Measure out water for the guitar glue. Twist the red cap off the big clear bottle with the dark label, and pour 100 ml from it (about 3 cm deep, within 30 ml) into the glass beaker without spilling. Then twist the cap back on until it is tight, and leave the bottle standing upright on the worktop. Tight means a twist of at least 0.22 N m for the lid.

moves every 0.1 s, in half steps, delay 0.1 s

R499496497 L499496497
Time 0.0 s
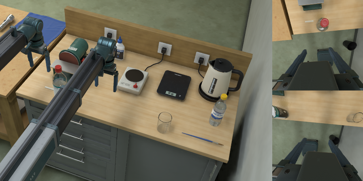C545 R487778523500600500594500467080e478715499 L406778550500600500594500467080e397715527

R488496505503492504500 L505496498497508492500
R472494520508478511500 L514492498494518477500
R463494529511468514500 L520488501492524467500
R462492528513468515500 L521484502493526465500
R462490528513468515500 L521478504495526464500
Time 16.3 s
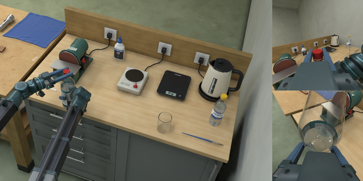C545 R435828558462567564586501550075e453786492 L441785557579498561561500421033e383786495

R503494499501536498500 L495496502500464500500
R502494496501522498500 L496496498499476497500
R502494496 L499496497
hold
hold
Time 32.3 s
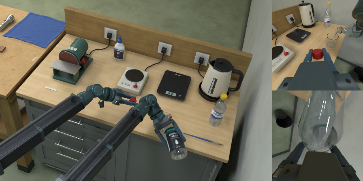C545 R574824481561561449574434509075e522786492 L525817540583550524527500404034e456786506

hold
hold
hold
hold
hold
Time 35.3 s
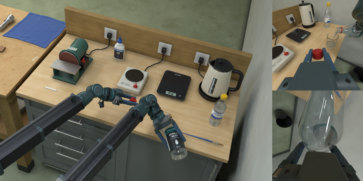C545 R574824481561561449574434509075e522786492 L525817540583550524527500404034e456786506

hold
hold
hold
hold
hold
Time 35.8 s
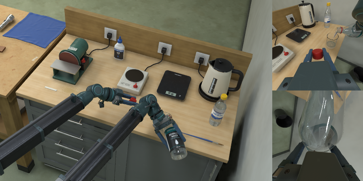C545 R574824481561561449574434509075e522786492 L525817540583550524527500404034e456786506

hold
hold
hold
hold
hold
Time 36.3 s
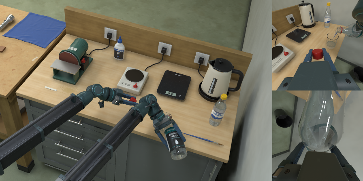C545 R574824481561561449574434509075e522786492 L525817540583550524527500404034e456786506

hold
hold
hold
hold
R496492498498500499500
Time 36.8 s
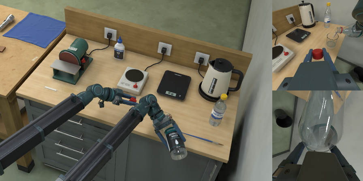C545 R574824481561561449574434509075e522786492 L525817540583550524527500404034e456786506

R496490498
R497490501498500499500
R497492501498500499500
R496492498
hold
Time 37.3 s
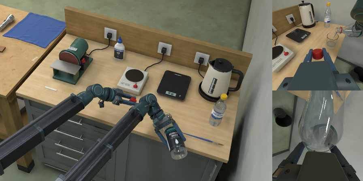C545 R574824481561560448574434510075e522786492 L525817540583550524527500404034e456786506

hold
hold
hold
hold
hold
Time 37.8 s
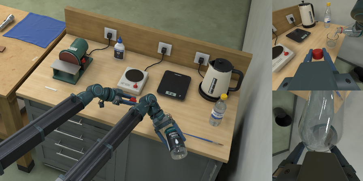C545 R574824481561560448574434511075e521786492 L525817540583550524527500404034e456786506

hold
hold
hold
hold
hold
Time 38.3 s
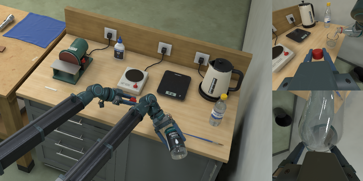C545 R574824481561560448574434511075e521786492 L525817540583550524527500404034e456786506

hold
hold
hold
hold
hold
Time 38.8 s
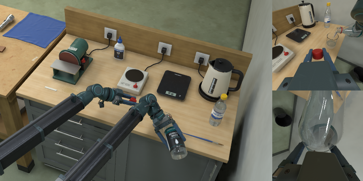C545 R574824481561560448574434511075e521786492 L525817540583550524527500404034e456786506

hold
hold
hold
hold
R498496499
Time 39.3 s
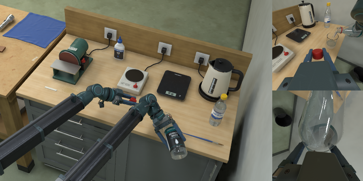C545 R574824481561560448574434511075e521786492 L525817540583550524527500404034e456786506

R497500501504500500500
R497508501510500503500
R495514502516500504500
R496516503519500503500
R496510503521500499500
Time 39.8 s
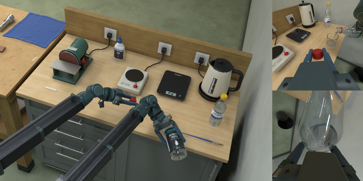C545 R574826481560564452575434506075e522786490 L525817540583550524527500404034e456786506

R496504503521502493500
R496500503521504490500
R497498501518504491500
R497496501512502495500
hold
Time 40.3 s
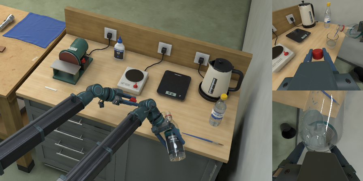C545 R574829482563569463571431492075e520786484 L525817540583550524527500404034e456786506

hold
hold
hold
hold
hold
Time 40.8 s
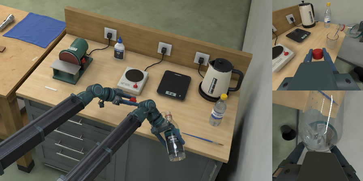C545 R574829482563569464571430490075e520786484 L525817540583550524527500404034e456786506

R498492495511504492500
R499490493523506485500
R499490493529508483500
R496490498530508484500
R492490512527504486500
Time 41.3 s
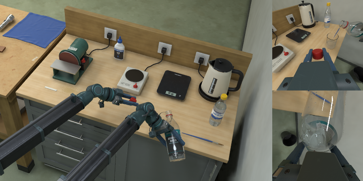C545 R575829481567568471564427477075e517786479 L525817540583550524527500404034e456786506

R483488525526496488500
R472488539525486490500
R461488548523478494500
R455490554522476495500
R449490557523476498500
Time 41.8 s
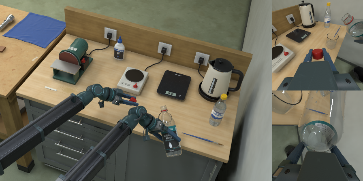C545 R570827490575566494560429463075e508786472 L525817540583550524527500404034e456786506

R444490559523476498500
R439490561524476501500 L492494498
R438492557521478504500 L465494489501500498500
R438492552518480504500 L434492481
R436492549517482506500 L419488478500498496500
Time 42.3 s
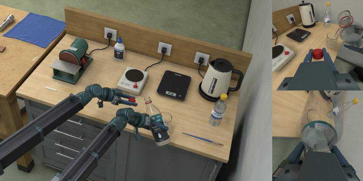C545 R555826506572564525568437463075e496786469 L523817539583550524527500404034e453786506

R432492551517480506500 L416484481501496494500
R430494552516480508500 L421480483504494491500
R426494550515482510500 L423476489504492488500
R423494547514482512500 L425472494504492488500
R422494544512482512500 L429468498504490487500
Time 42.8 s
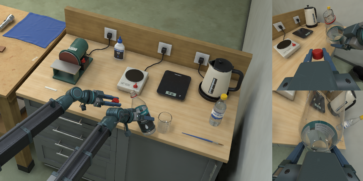C545 R537826521561564547579448467075e486786469 L501814535585544528532500405034e433786497

R421496543512482512500 L433464500505488485500
R420496541510482512500 L433462505508488484500
R419496538510482512500 L436460508508488484500
R419496538509484513500 L435458510509486482500
R418498535507484512500 L437456511509486482500
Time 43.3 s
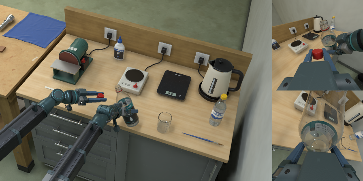C545 R515826533544564563589462476075e477786470 L483805536587531539541500409034e415786490

R417498533505484513500 L437454514509486482500
R416498530505484513500 L438452516512484481500
R416498530505484513500 L438452516512484481500
R417498528503482513500 L436452517512484481500
R416498525503482513500 L436452517512482481500
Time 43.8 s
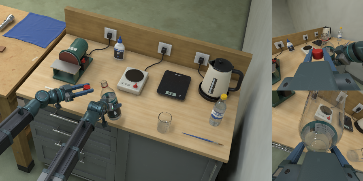C545 R493827543526565571596475488075e468786474 L466794541584513553553500415034e402786485

R415498523503484513500 L437454518512482484500
R413498522501484512500 L439454519512482484500
R413498522500484513500 L441458520512482486500
R414498520500482513500 L444462519512484488500
R415496518499482511500 L446466518512484490500
